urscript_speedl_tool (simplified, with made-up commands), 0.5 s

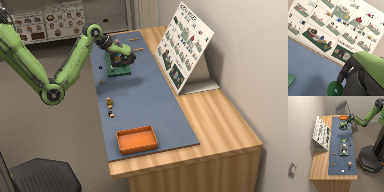R -130 669 1251, 1 99 11, 99 -3 15, 17, tips 17 24 107, 18 68 108, 6 45 65, -10 42 57. Base. Camera 780, -4 55 83, 100 6 0

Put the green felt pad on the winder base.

speedl(in_tool([0.159, 0.011, 0.033, 0.10, 0.00, -0.52]), a=5)
rq_move(250)
set_thumb([0.000, 0.000, 0.000])
set_index([0.000, 0.000, 0.000])
set_middle([0.000, 0.000, 0.000])
set_ring([0.000, 0.000, 0.000])
set_base([0.000, 0.000, 0.000])
